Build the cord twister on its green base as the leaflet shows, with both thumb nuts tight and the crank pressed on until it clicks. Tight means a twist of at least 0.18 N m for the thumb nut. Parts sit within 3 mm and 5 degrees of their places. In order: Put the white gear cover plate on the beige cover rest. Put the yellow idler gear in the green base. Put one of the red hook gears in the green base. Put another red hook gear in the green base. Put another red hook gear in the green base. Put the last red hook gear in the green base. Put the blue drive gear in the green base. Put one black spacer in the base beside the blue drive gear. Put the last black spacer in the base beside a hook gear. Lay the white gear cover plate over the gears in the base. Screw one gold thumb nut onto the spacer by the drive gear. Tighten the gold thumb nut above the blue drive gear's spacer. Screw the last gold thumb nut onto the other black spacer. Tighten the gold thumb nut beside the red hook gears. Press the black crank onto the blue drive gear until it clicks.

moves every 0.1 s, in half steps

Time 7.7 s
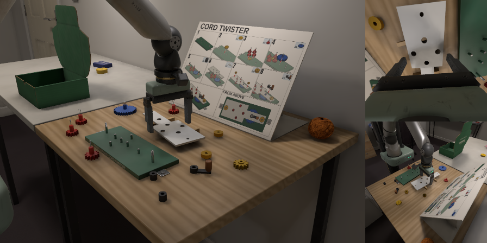C522 R490590462500600500414500448107e434475419

R501488498
R508476493500500500460
R523466475500500500460
R538462456500500500460
R552470440
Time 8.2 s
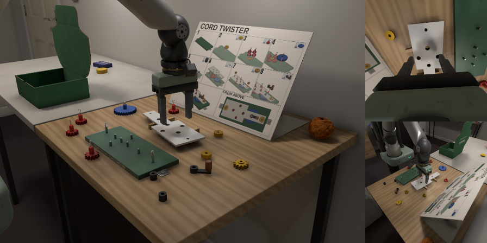C522 R496582455500600500414500448054e433473415

R559482430499502502500
R562492428
R565496427
R564500428
R562502428
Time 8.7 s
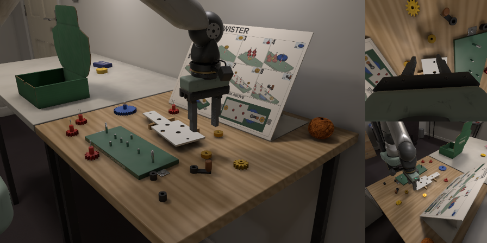C522 R514581435499600500414499449052e441476407

R562502428501502498500
R562500428
R560500433
R552500440
R538500456
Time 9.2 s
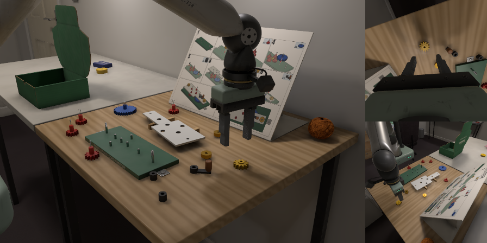C522 R529581418500600501414500450052e450483399

R525498474e512512497
R512498488
hold
hold
hold
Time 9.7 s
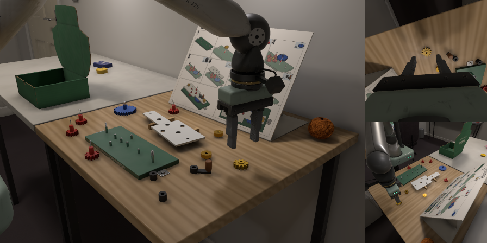C522 R532580414500600500414500450052e451484399

R499516502500508500500
R497530501500514500500
R497542501500516500500
R497544501500516500500
R499542502
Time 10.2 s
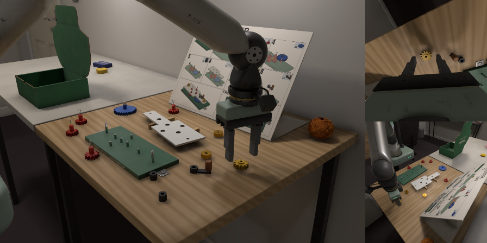C522 R532589415500600501408500460052e454487400

R500532500
R500520500
R500512500
hold
hold
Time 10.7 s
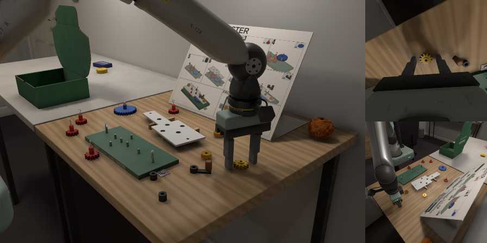C522 R532594415500600500408500461052e455489400

R500500500500500500460
R500500500500500500460
R500500500500500500462
hold
R500496500
R500486500
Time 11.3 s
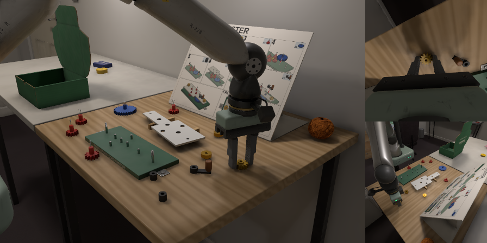C522 R532594415500600500408500461033e455489400

R501474498
R501458498
R500448500
R499452502
R500466500
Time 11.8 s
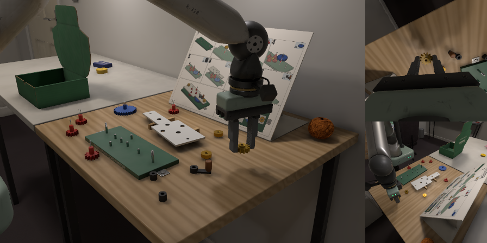C522 R532583415500600500408500461033e452485400

R500484500
hold
R500500500
hold
R497500501
R489500506500504500500
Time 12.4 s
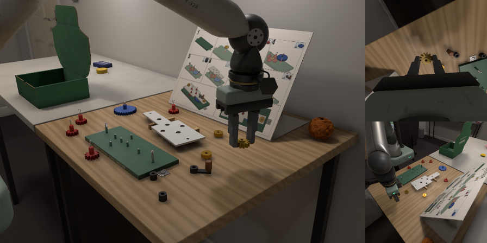C522 R531581415500600500408500461033e451484399

R473500511500506500500
R447500519500510500500
R425500529500514500500
R411500534500516500500
R406502536499518502500
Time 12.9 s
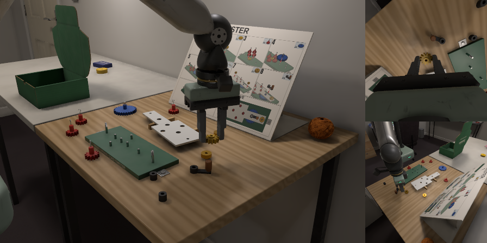C522 R513581422500600500404500473033e440475402

R403502537499518502500
R404502539500518500500
R404502539500518500500
R407502538499518502500
R407504538501518503500
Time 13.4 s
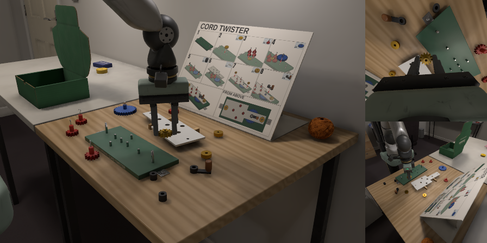C522 R486582432500600500400500490033e424465406

R405504537502518501500
R404504535500518500500
R409508535499518502500
R425512529499514502500
R443514522500510500500
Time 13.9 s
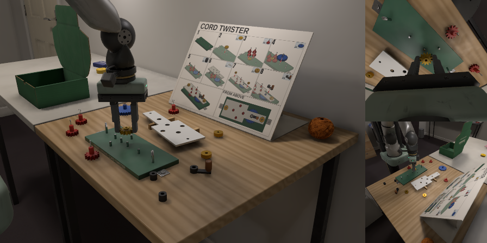C522 R462584441500600500400500506033e411460407

R470518512502506501500
R491520505
R500514500
hold
hold
hold
